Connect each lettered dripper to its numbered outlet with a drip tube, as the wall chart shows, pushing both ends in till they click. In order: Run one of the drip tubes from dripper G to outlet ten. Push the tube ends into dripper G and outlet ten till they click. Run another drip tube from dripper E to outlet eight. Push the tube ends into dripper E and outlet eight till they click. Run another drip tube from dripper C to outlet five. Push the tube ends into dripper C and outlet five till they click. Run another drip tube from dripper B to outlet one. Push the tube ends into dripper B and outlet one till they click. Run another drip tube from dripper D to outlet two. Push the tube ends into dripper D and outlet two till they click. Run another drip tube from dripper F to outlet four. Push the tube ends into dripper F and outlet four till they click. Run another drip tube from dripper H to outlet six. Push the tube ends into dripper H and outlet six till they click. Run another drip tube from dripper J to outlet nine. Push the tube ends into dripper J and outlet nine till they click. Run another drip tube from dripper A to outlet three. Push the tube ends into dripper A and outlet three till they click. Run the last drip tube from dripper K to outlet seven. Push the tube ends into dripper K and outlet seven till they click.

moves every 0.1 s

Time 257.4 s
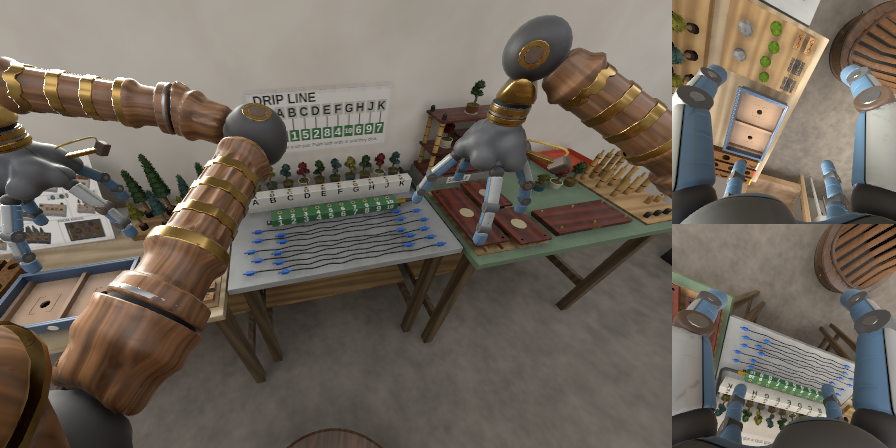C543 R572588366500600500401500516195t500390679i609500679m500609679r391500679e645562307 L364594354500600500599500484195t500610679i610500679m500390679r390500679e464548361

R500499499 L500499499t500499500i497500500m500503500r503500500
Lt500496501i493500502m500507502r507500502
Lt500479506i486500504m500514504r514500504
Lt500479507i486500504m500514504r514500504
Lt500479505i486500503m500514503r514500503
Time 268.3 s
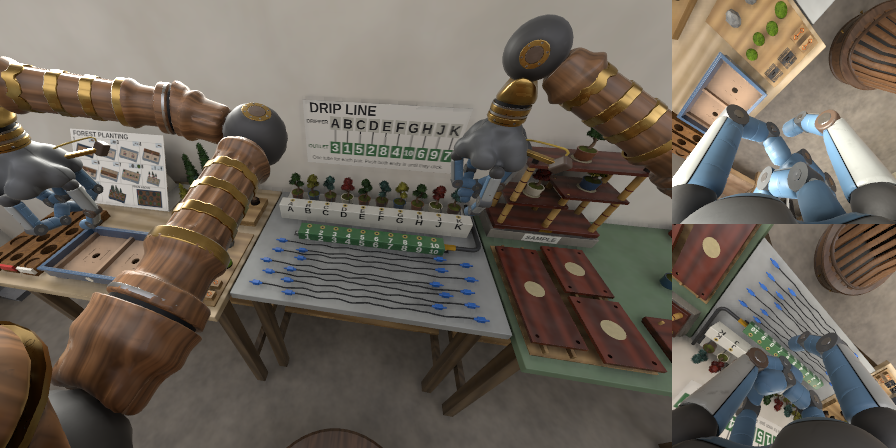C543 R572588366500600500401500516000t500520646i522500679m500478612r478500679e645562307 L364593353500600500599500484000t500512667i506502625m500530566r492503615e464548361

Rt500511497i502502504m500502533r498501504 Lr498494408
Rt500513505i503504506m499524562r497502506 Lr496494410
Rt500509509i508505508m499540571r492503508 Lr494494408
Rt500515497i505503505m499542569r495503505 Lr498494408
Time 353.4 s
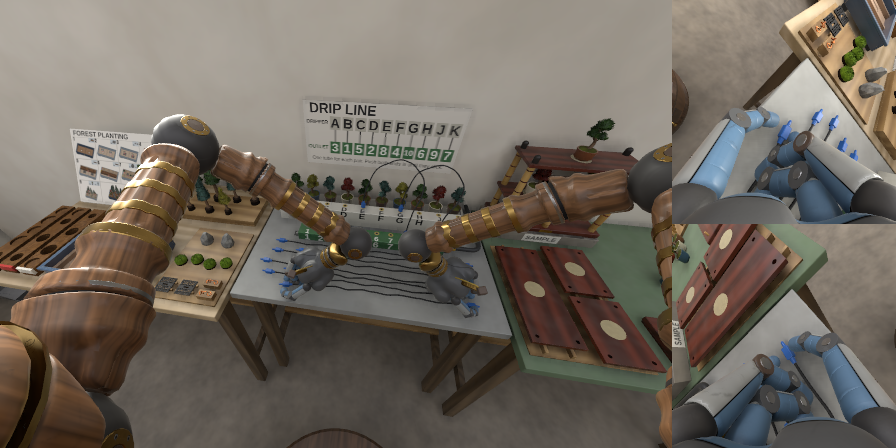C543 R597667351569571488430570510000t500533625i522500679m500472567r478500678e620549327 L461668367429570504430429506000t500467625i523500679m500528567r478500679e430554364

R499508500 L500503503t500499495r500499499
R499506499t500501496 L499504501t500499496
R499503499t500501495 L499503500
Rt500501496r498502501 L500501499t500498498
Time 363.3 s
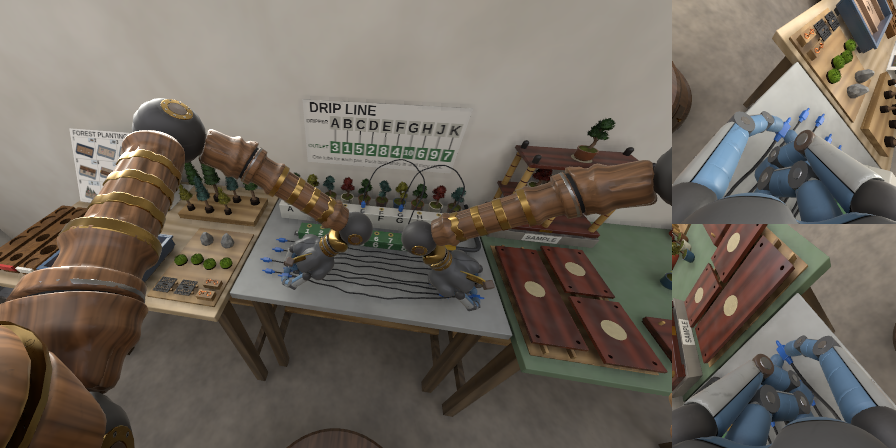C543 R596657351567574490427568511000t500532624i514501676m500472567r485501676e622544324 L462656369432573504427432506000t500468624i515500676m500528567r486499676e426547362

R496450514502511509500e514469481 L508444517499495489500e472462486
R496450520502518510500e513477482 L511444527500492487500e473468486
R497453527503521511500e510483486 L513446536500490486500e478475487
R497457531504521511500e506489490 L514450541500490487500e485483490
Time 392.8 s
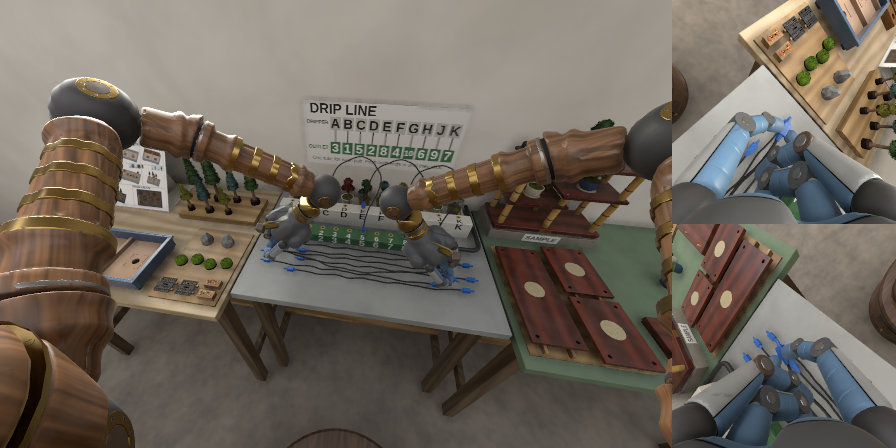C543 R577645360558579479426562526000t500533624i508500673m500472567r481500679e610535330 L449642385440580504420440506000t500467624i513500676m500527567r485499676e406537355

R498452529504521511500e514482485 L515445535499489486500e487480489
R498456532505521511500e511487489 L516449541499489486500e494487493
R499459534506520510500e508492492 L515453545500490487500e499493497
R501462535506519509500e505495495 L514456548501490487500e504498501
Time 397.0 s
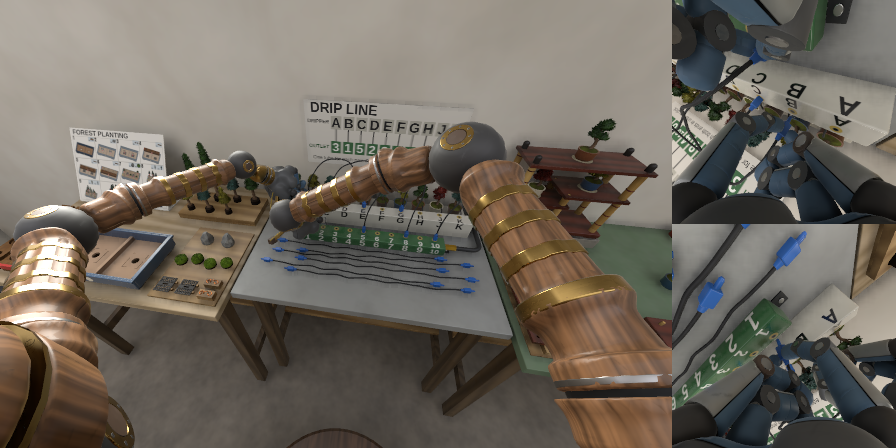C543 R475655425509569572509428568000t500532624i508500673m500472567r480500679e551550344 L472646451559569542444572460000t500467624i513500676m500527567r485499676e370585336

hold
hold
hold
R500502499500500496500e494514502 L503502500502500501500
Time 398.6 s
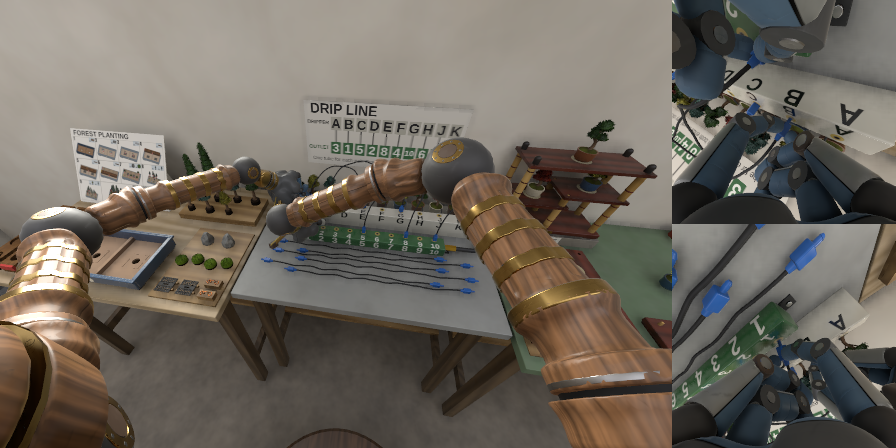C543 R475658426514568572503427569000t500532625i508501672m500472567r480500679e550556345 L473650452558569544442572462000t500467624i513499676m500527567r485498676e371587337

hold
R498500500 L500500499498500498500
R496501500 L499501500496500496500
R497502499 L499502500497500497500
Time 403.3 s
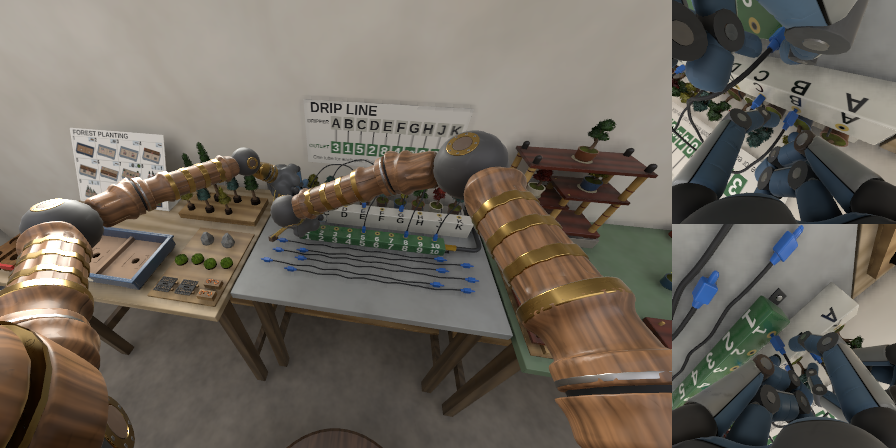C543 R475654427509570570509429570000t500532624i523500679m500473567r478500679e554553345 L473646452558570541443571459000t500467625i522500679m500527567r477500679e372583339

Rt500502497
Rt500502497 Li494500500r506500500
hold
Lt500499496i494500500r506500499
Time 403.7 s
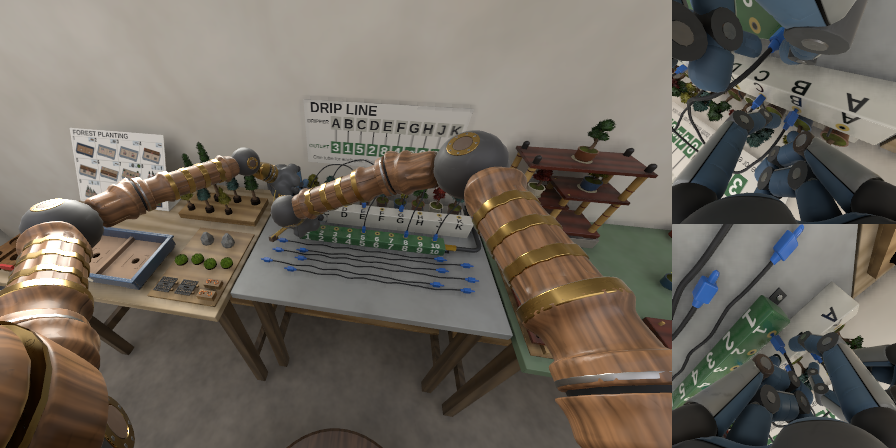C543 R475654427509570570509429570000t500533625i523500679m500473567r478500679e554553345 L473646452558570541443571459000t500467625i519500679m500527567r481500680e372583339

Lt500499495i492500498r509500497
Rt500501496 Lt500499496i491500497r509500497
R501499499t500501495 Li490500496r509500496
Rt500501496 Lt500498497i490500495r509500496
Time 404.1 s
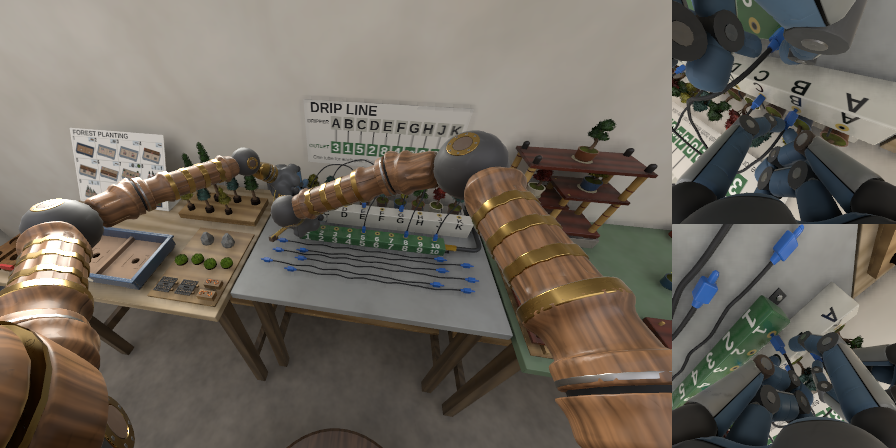C543 R475654427509570570509429570000t500533624i523500679m500473567r478500679e554553345 L473646452558570541443571459000t500467625i511500678m500527567r489500677e372583339

Lt500498497i489500494r510501495
Rt500502497
Rt500502497 Lt500499495
Lt500499496
Lt500499495
Lt500499496
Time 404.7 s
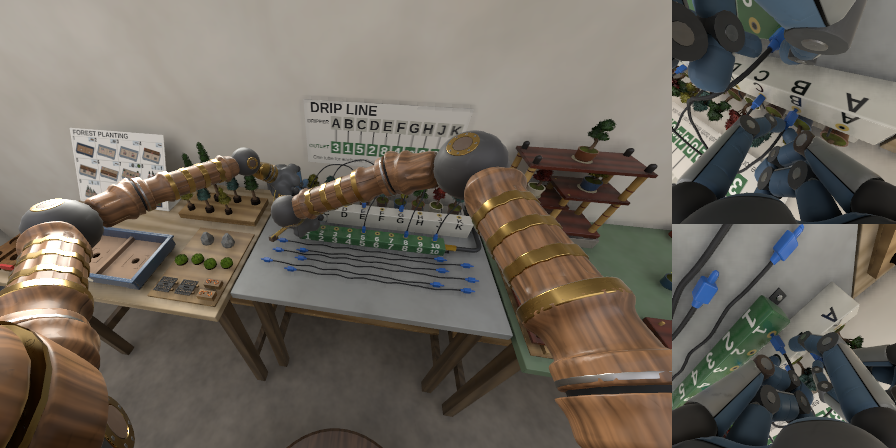C543 R475654427509570570509429570000t500533625i523500679m500473567r478500679e554553345 L473646452558570541443571459000t500468624i511500678m500527567r489500678e372583339

Rt500501496i494500500r506500500
Rt500501495
Rt500501496i494500500r506500500
Ri493500498r508500498
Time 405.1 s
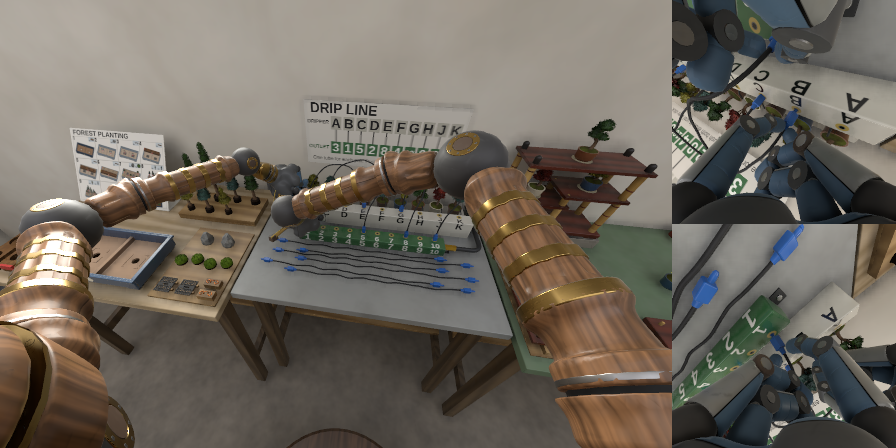C543 R475654427509570570509429570000t500533624i517500679m500473567r484500679e554553345 L473646452558570541443571459000t500468624i511500678m500527567r489500678e372583339

Rt500502497i492500497r509500497
Rt500502497i491500496r510500496
Ri491500496r510500495
Rr511500493
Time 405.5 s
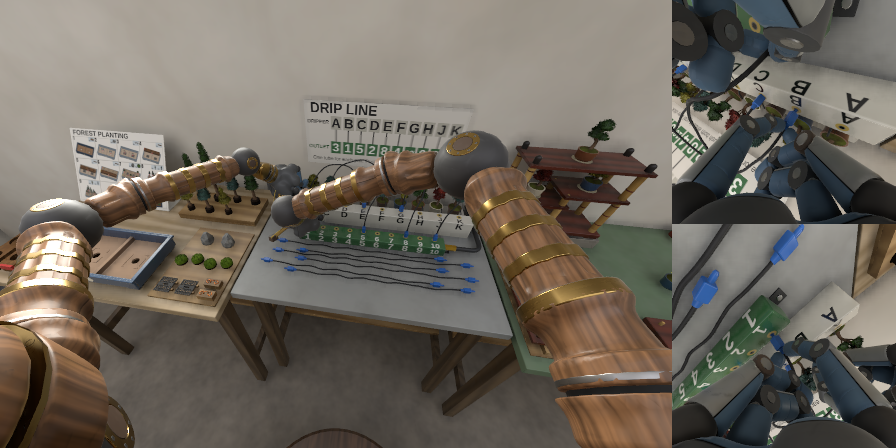C543 R475654427509570570509429570000t500533625i512500677m500473567r489500677e554553345 L473646452558570541443571459000t500468624i511500678m500527567r489500678e372583339

Ri491499496r512499493
Rt500501495i490499495
Ri489499493r512499493
Ri488499493
Ri488500493
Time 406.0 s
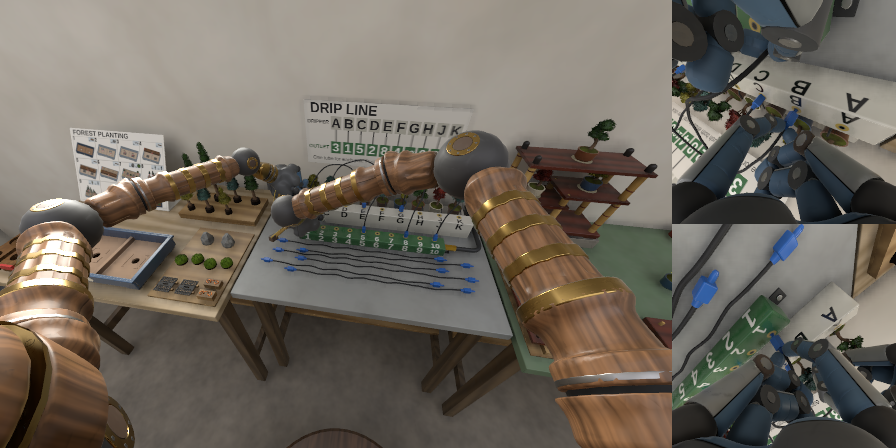C543 R475654427509570570509429570000t500532624i511500677m500473567r489500677e554553345 L473646452558570541443571459000t500468624i511500678m500527567r489500678e372583339

R501502499 L501501498
R501506499 L501506498
R501509498 L500509498500500501500
R501512498 L499512498500500501500
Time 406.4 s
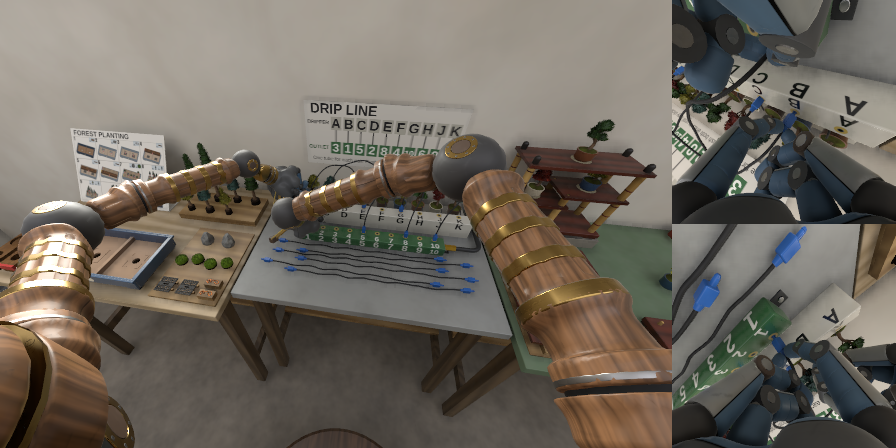C543 R475656427509570571509429569000t500532624i511504677m500473567r490503677e554555346 L473647453558570542443571459000t500468624i511496677m500527567r489496677e372584339

R501514498 L499514498t500499495
R501515498i490494495r511494494 L500515499
R501515498498500500500i489491494r512491493 L501515499
R501517498497500500500t500502497i488491493r512491493 L501516498498500502500t500498496
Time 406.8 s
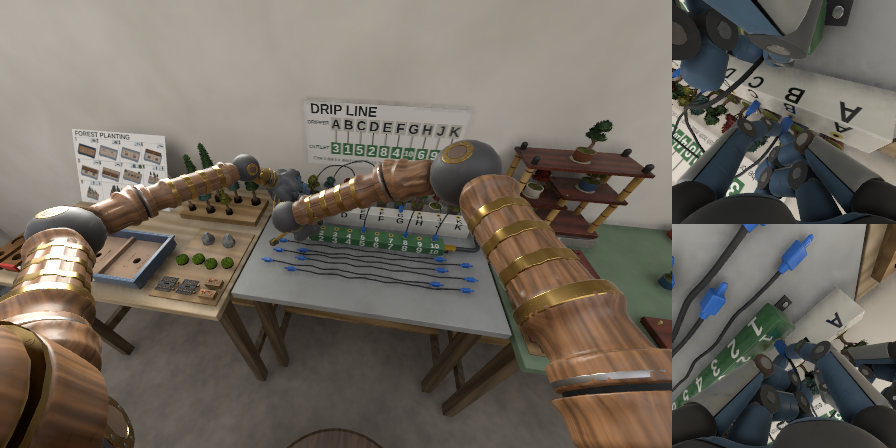C543 R475659427509570571509429569000t500532624i511505677m500473567r490506677e554557347 L472650453558570542443572460000t500468624i510491677m500527567r489492677e372587340

R501515499t500502498i488491493r512491493 L501515499t500498497
Rt500502497i488491493 L502513500t500498498
Rt500501495i488491493r512491493 L502511500
hold
hold
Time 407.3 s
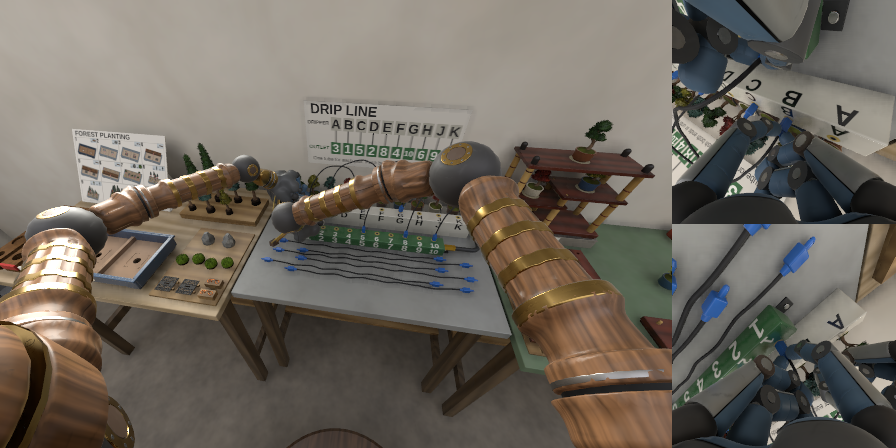C542 R475659427509570571509429570000t500532624i511506676m500473567r489507676e553558347 L472651453558570542443571459000t500467625i511492677m500527567r489492677e372587340

hold
hold
hold
R502506501497499500500 L503504501
R502501502 L504499501
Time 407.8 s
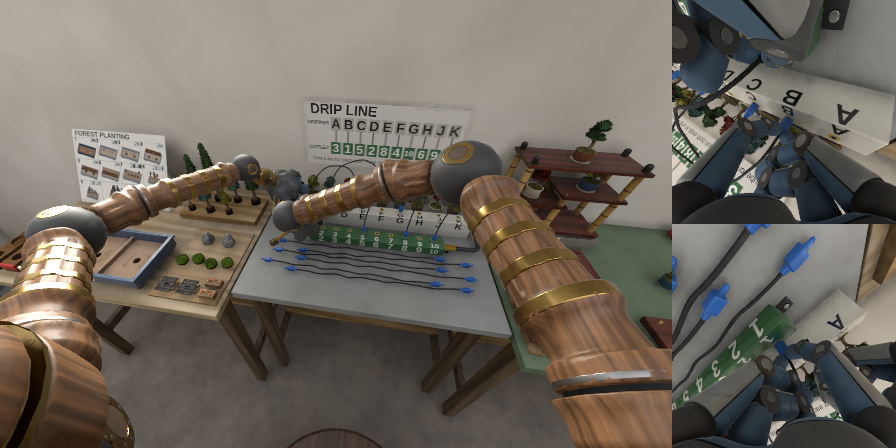C543 R475658427509571570509430571000t500532623i511504676m500473567r489505676e554558347 L472650453557571541442571459000t500467625i511494677m500527567r489494677e372587340

R502500501 L504499501498500501500
R502502500
Lt500499495
Rt500502497i492497497r507495498 Lr510503495
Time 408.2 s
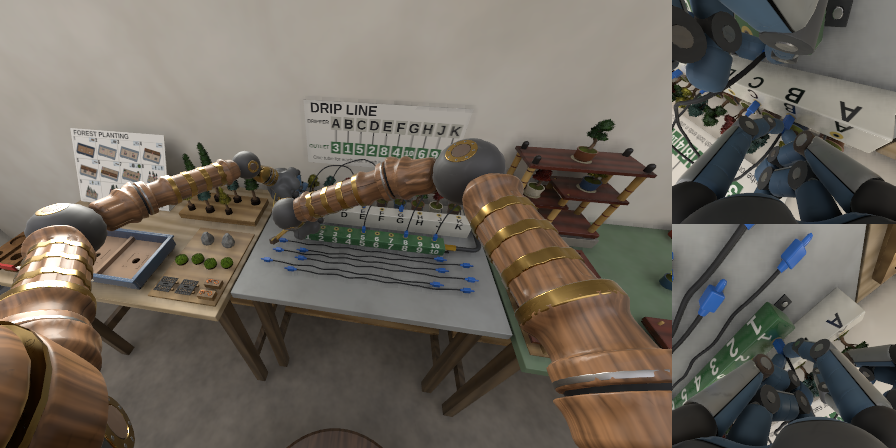C543 R475658427509572569509430571000t500532624i511502677m500473567r489502676e555557346 L473649452557571540442570458000t500467624i511497677m500527567r489497678e373585339

Rt500502498i492495497r506493498 Lt500499497i506500501r494500501
Rt500502497i492494497r507491498
Rt500501495i490493495r508491497 Lt500498497
Rt500501495i489492493r510491495 Lt500499495i506501500r494501500
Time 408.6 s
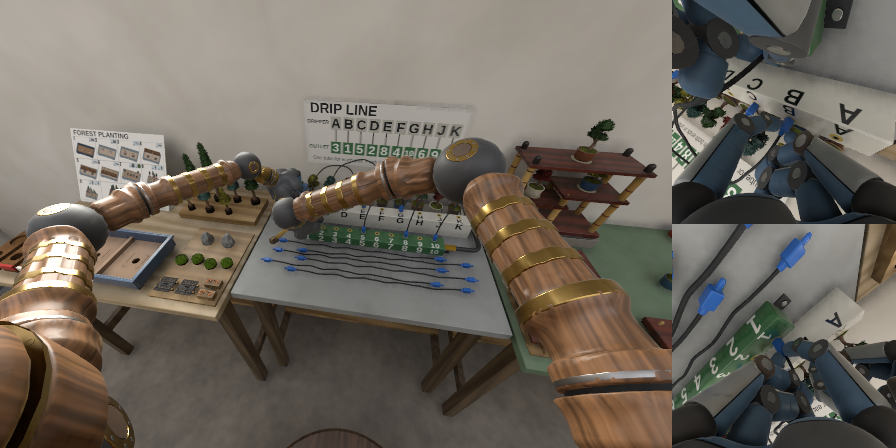C543 R475657427509572569508430571000t500533624i511500678m500473567r489501678e555556346 L473650452557572540442570458000t500467624i516497678m500527567r483497678e373586339

Rt500501495i488492493r512492493 Li506501500r494501500
Lt500499495i506502500r494501500
Lr496502501
Lt500498496r499502501
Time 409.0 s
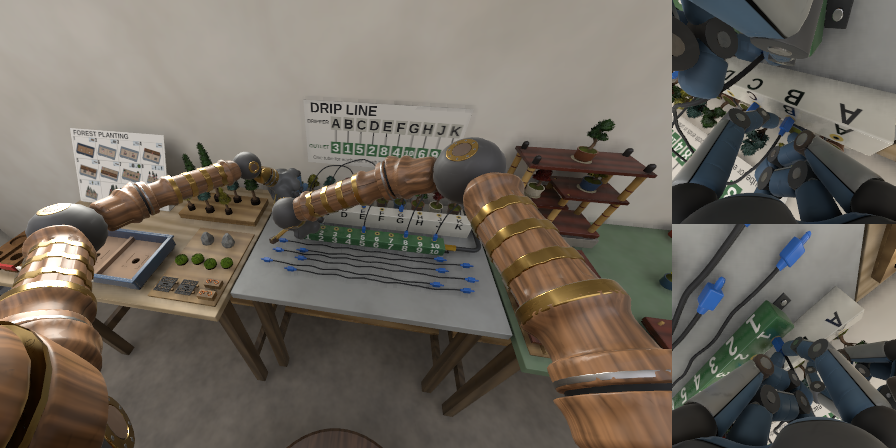C543 R475657427509571569509430571000t500532624i511499678m500473567r490500678e555556346 L473650452557572540442570458000t500468624i522499678m500527567r477499678e373586339

Lt500498497i500501501
Lt500498497
Lt500498497
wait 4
L501500500t500499496
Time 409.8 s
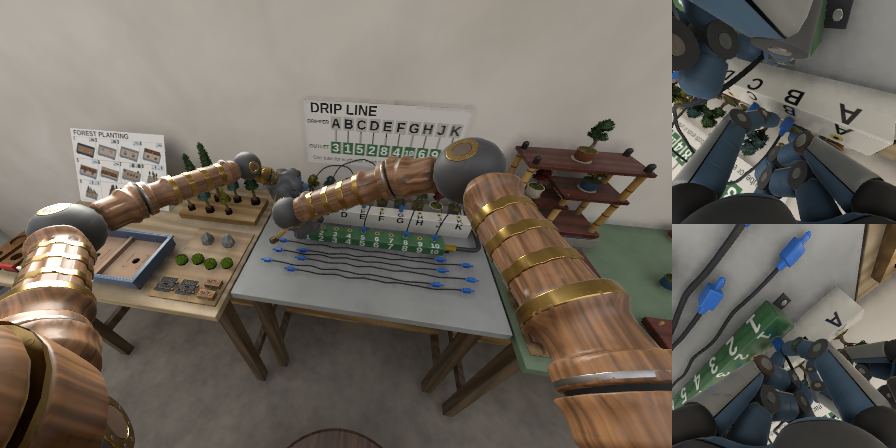C543 R475657427509571569509430571000t500532623i511499678m500473567r490500678e555556346 L473650452557572540442570458000t500467625i522500679m500527567r478500679e373586339

Lt500499495
Lt500499496
hold
Lt500498497
Rt500502497i506500501r494500501 Lt500498497
Rt500502498
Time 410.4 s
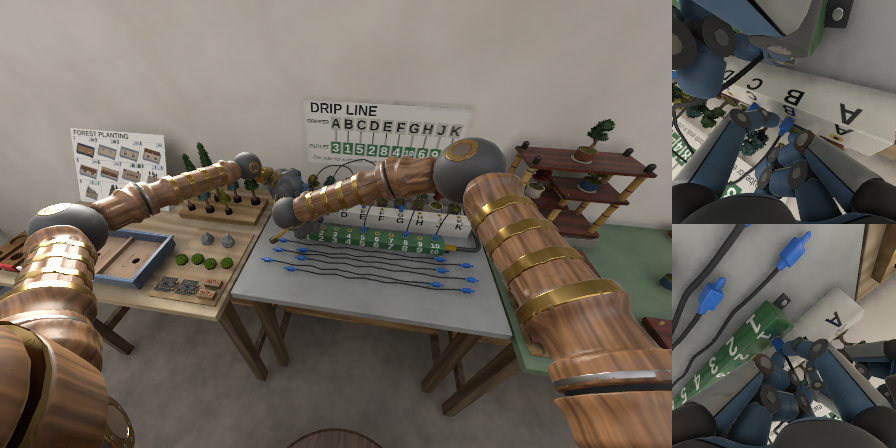C543 R475657427509571569509430571000t500532624i512499677m500473567r489500677e555556346 L473650452557572540442570458000t500467625i522500679m500527567r478500679e373586339

Rt500502497
Rt500501495i506498500r494496500
Rt500501495i506498500r494496500 Lt500499496
Rt500501495i506500500r494499500 Lt500499495
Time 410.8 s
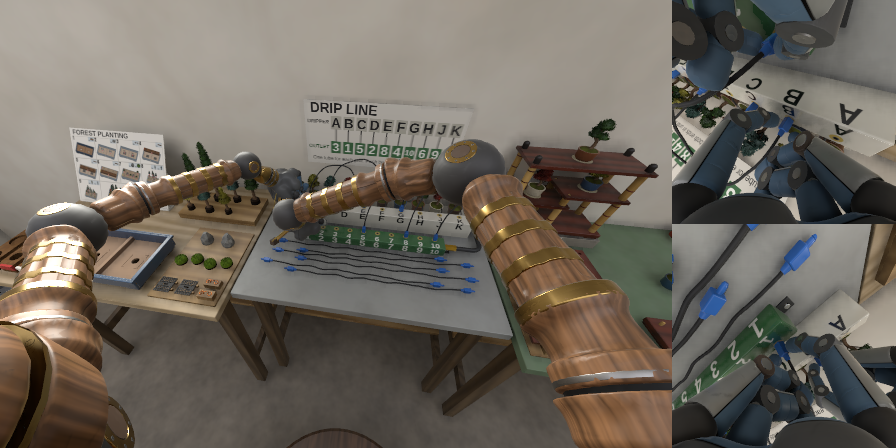C543 R475659426509572569508431572000t500532624i519498678m500473567r481498678e555557345 L473650452557572540442570458000t500467625i522500679m500527567r478500679e373585339

Rt500502496i504501500r496501500 Lt500499496
Rt500502497i501502500r498502500
Rt500502497 Lt500498497
Rt500502497i500501501r500501501 Lt500498497
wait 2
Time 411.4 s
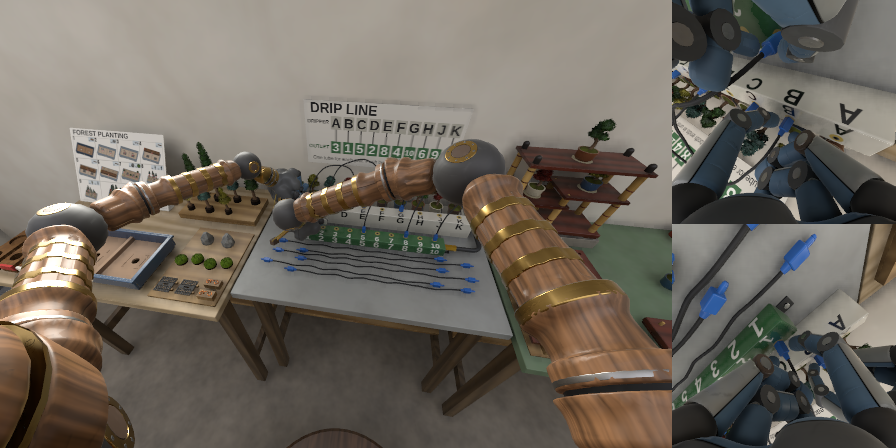C543 R475659426509572569508431572000t500533626i523500679m500473567r477500679e555557345 L473650452557572540442570458000t500467625i522500679m500527567r478500679e373586339

R501493491i499500500e501494499 L495493494
R504487483e504488499 L489487488t500499496
R511480473500498500500t500501496e517481498 L483481480500501500500t500499495e482491486
R520478465498495500500t500501495e531475496 L482478474499503501500t500499496e481488484
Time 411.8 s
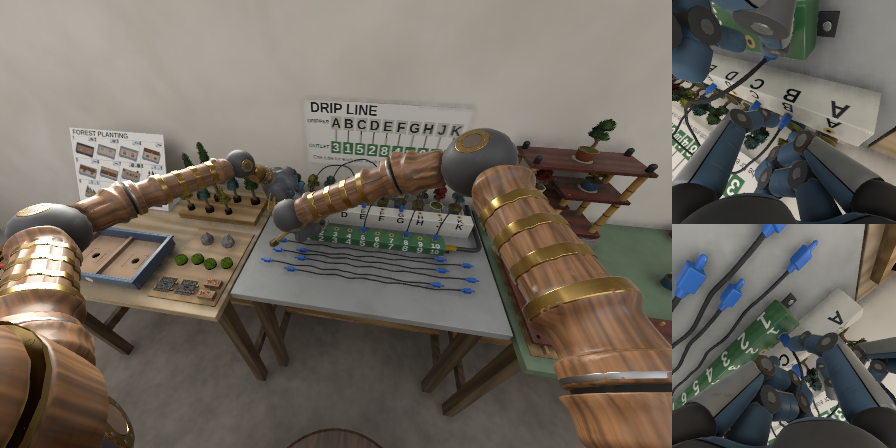C543 R477654419508572569507431572000t500533625i522500679m500473567r478500679e559551344 L468646447557572540442570458000t500467624i522500679m500527567r478500679e368582334

R530479466492489501500t500501496e547470493 L484480472496506507500e489480493
R537483470485484500500e558469489 L488485473492509513500t500498497e501471506
R543487473480481499500t500502497e560471484 L493488473490510516500t500498497e510466512
R545488474479480498500t500502497e556475481 L495491473489510517500e514466514
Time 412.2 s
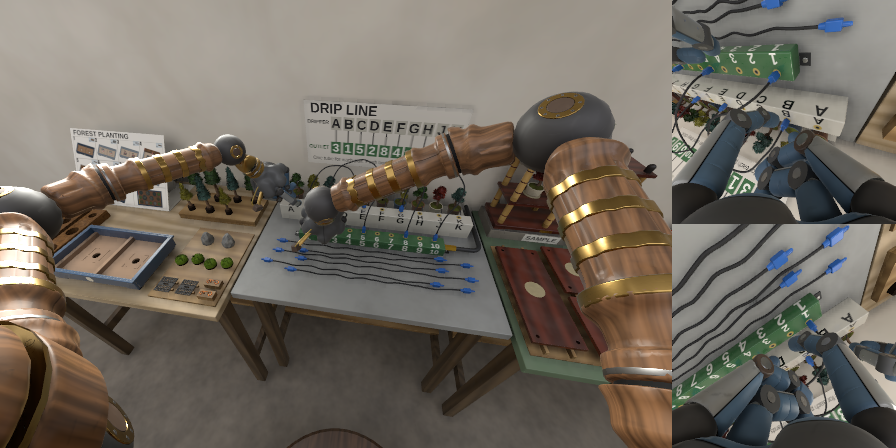C543 R491647406495583555490445583000t500533625i522500679m500473567r478500679e582536340 L462640435549583527428556459000t500467625i522500679m500527567r478500679e364570334

R547489475480481497500e551481480 L495493472490510517500e516468514
R548490476481482497500 L497493472491509517500
R550492476482482495500e551511484 L498495472492509517500t500499496
R554495476482482494500t500501496e547519486 L501497471493510517500t500499495
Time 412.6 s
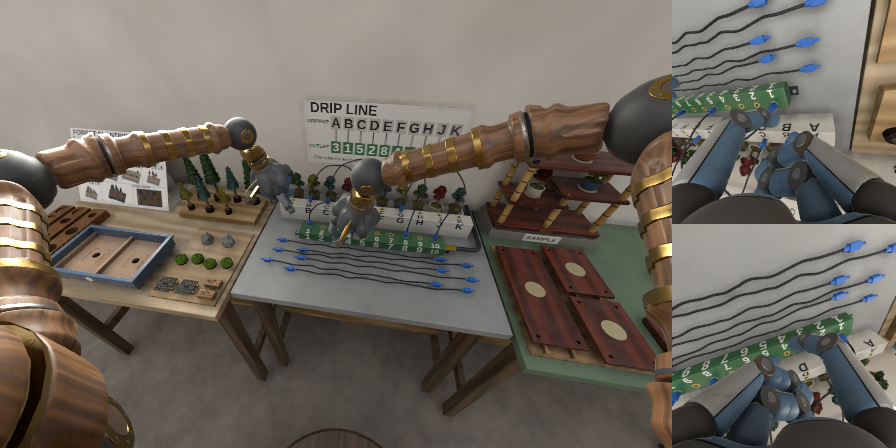C543 R512643394489595529464469588000t500533625i522500679m500473567r478500679e605531331 L459637423529595511412531465000t500467625i522500679m500527567r478500679e370556338

R557498477482482492500t500501495e537515487 L502500471493510518500t500499496
R558499477483481491500t500501496e526509489 L504501470493509519500
R558501477484481490500e517506492 L504504470494509519500t500498497
R557501477484481488500t500502497e512504494 L505505470495510519500t500498497
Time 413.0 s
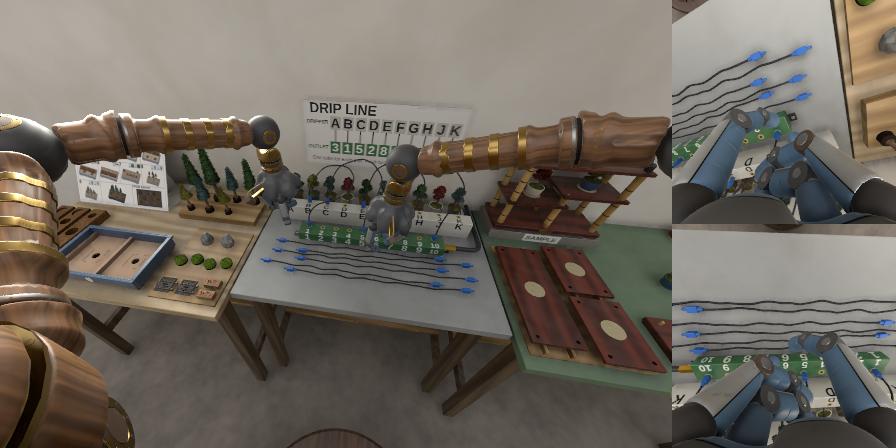C543 R537643384497600503438495578000t500533624i522500679m500473567r478500679e618534324 L459639410504600500403504476000t500467625i522500679m500527567r478500679e378545343

R557503477485481486500t500502497e506503497 L507507470496510519500
R557506478486480485500e502501499 L509508471496510520500
R556508480487480484500e498501502 L509510472497509520500
R553508481488481484500e500511504 L509511473498509520500t500499496
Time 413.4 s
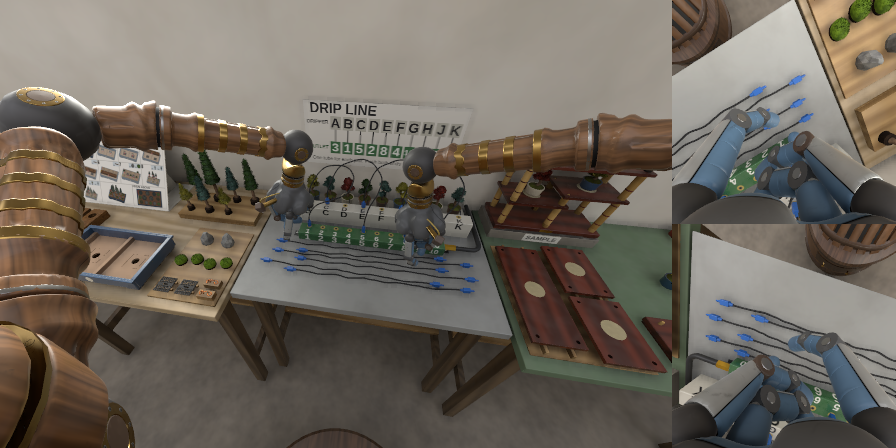C543 R562645374519597486420524555000t500533625i522500679m500473567r478500679e621534322 L460643398476597497403476491000t500467625i522500679m500527567r478500679e393539350

R548510482489481483500t500501496e500517506 L509514474499510520500t500499495
R544513484491480482500t500501495e493510508 L510515476499510520500t500499496
R539515485493480481500t500501496e485503511 L510516478500510520500
R533517486494480480500 L510518480501510520500t500498497
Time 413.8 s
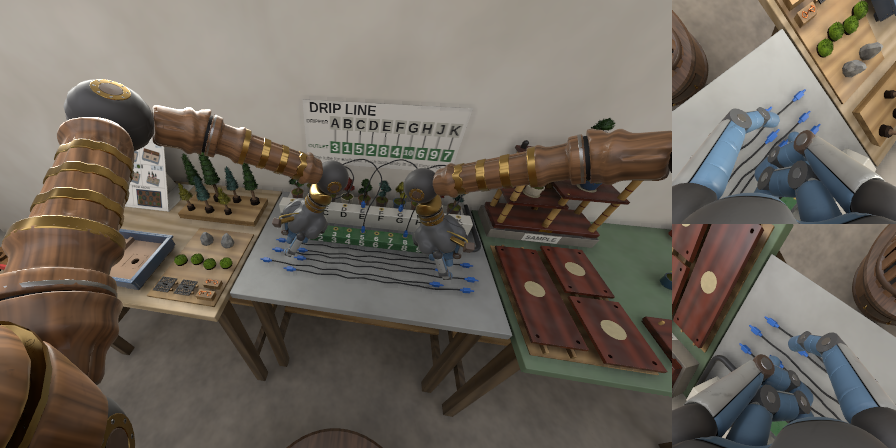C543 R582650367547587483417550526000t500533624i522500679m500473567r478500679e620536323 L463649388449586502414449505000t500467625i522500679m500527567r478500679e412539357

R527519488495482480500t500502497 L510521482501509519500t500498497
R522522491497485481500t500502497 L510524484502507518500
R514522494498490487500 L509524489502504512500
R505521496e488517511 L508522493501502505500e525520506
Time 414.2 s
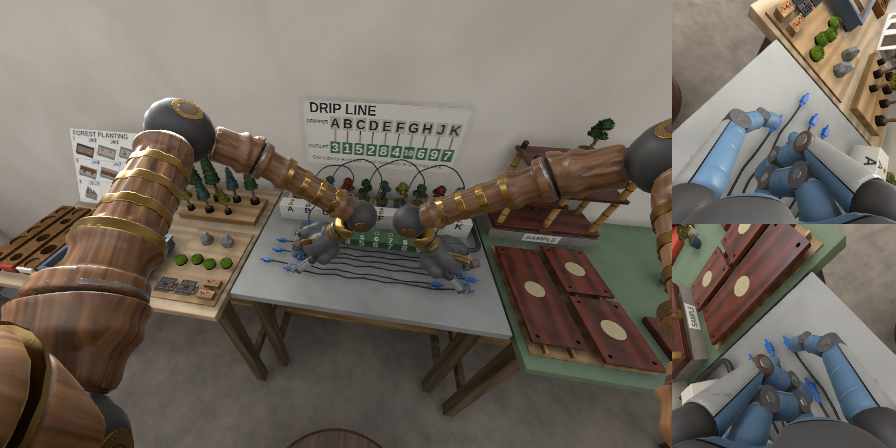C543 R593659363569572491428570506000t500533625i522500679m500473567r478500679e613541329 L466659382430571510430429512000t500467625i522500679m500527567r478500679e432548363

R500514498 L504514496t500499496
Rt500501496 L501505497t500499495
Rt500501495 Lt500499496
Rt500501496
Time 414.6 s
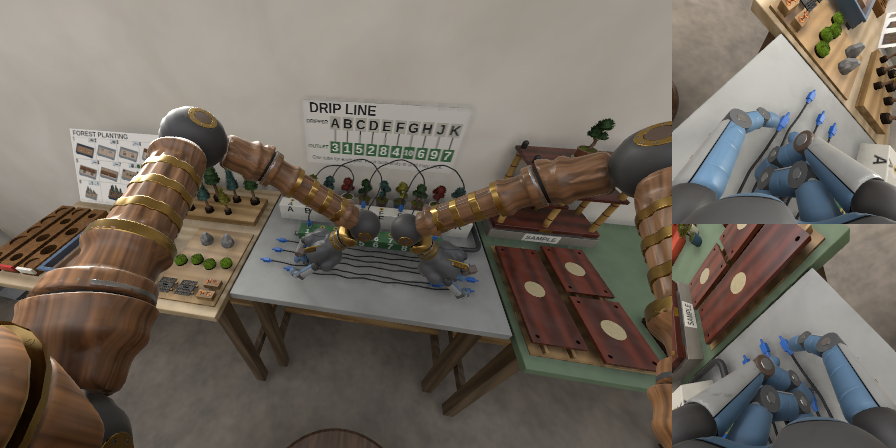C543 R593663363570571491429571505000t500533624i522500679m500473567r478500679e612544331 L468663381429570510431429512000t500467624i522500679m500527567r478500679e435550364

Lt500498497
Rt500502497 Lt500498497
Rt500502497
R499500500 L499499500
hold
L499500499t500499496
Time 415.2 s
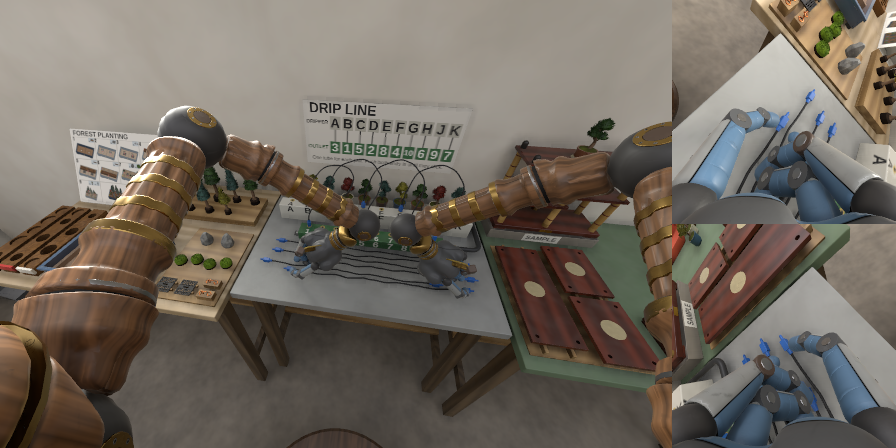C543 R593663363570571491429570505000t500533625i522500679m500473567r478500679e612544331 L467663381429570510431429512000t500467625i522500679m500527567r478500679e434550364

Rt500501496 Lt500499495
Rt500501495 Lt500499496
R502501498t500501496 L497501500
R510508496501500499500 L489508501t500498497
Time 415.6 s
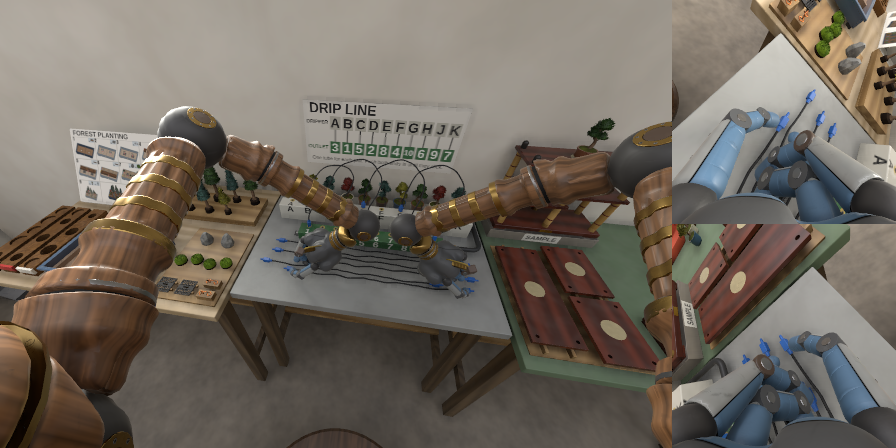C543 R593663363570571492429570505000t500533624i522500679m500473567r478500679e612544331 L467663381429570510431429512000t500467625i522500679m500527567r478500679e434551364

R515513495t500502497 L485513501t500498497
R510511496t500502497 L490512500
R502506496 L497507497
R499503493501502500500 L498502490500495500500
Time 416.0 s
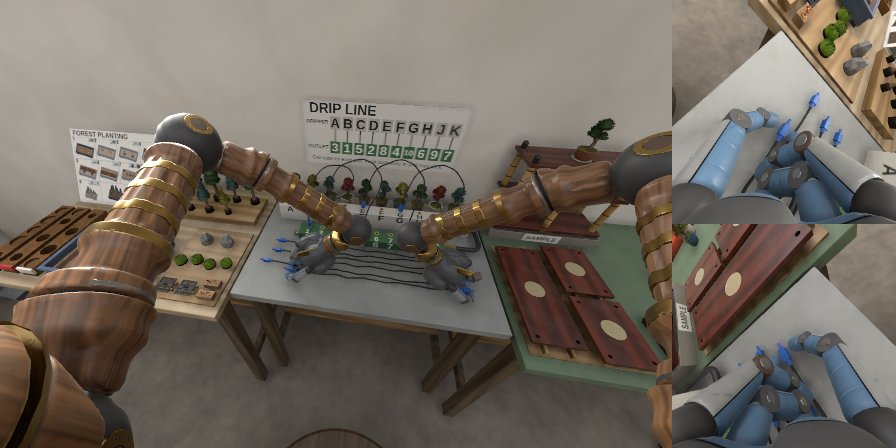C543 R597668361571570492430571506000t500533625i522500679m500473567r478500679e614547330 L463668381429570510431429512000t500467625i522500679m500527567r478500679e431554364

R499501492501504500500 L497500486500492500500t500499496
R499499494t500501496 L498500490t500499495
R500500498t500501495 Lt500499496
R500501502t500501496 L500501501500499500500
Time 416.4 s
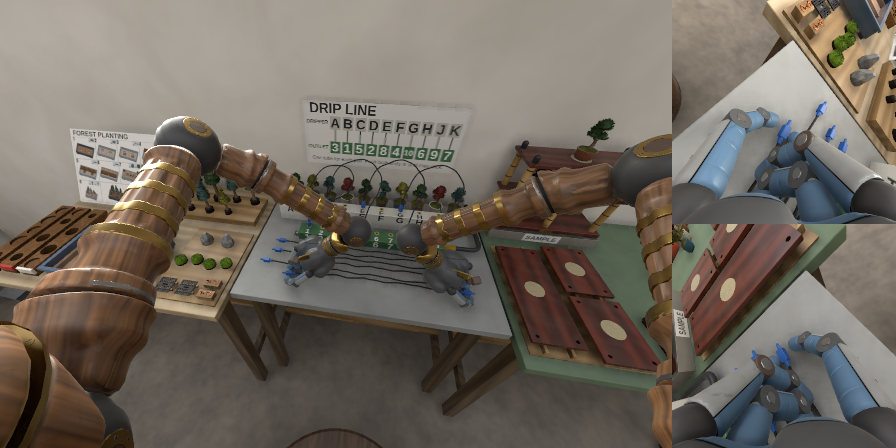C543 R597668359570570490430571509000t500533624i522500679m500473567r478500679e615548330 L462668378429570505430429507000t500467624i522500679m500527567r478500679e430555364

R500502503 L501503503t500498497
R500503502t500502497 L500504502t500498497
R500503500t500502497 L500504500
R499502499
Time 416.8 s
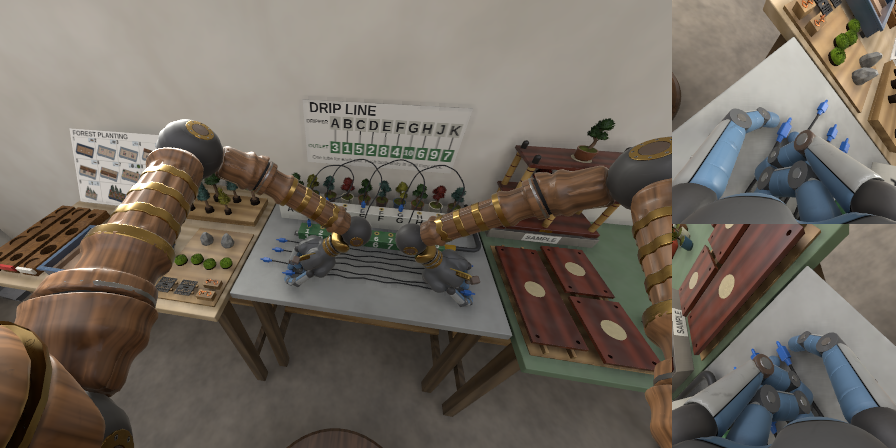C543 R597670360570570490430571509000t500533625i522500679m500473567r478500679e615549330 L462670379429570504430429507000t500467625i522500679m500527567r478501679e431556364

hold
L499500499t500499496r500498500
Rt500501496r500502500 Lt500499495r500497500
Ri501501500r500503500 Lt500499496r500496500
Li501499500r499495500
Ri501502500r501504500 Lt500498497i494499500r506497500
